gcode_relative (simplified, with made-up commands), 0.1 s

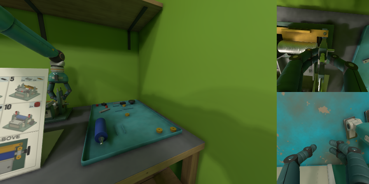R -83 -337 347, 0 0 -100, 34 94 0, 33, tips 0 -26 146, 12 24 147, -12 24 147. L 208 766 910, -5 0 -100, 95 -31 -5, 15, tips 0 16 145, 12 -16 147, -12 -16 146. Base. Head 46 11. Camera 170 67 1046, 68 70 -19, 72 -70 0

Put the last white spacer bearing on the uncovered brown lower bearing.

T1 G91 G1 X0.0 Y0.0 Z0.0 A0.0 B0.0 C0.0 S33.2
T2 G91 G1 X0.0 Y0.0 Z0.0 A0.0 B0.0 C0.0 S16.4
T2 M100 (thumb) 0.0 4.9 1.3
T2 M100 (index) 0.0 -4.6 1.1
T2 M100 (middle) 0.0 -4.6 1.1
